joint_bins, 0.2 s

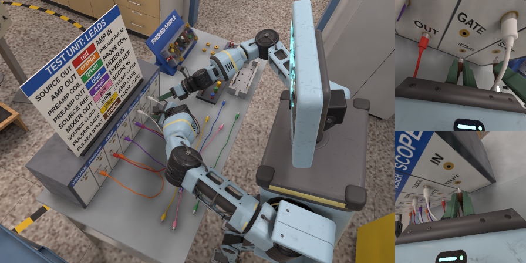R joints 113 50 -116 103 -145 26 -74, 624 -209 971, 72 36 -59, 0 -85 -53, 13. L joints 107 -10 -117 65 -135 48 -66, 624 -143 922, 72 -24 -66, 0 -94 34, 13. Torso joints 466. Base. Camera 256 506 1895, 14 -55 -82, -92 -38 10

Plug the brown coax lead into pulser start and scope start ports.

128 128 128 128 128 128 128 0 128 128 128 128 128 128 128 0 128 128 128 128
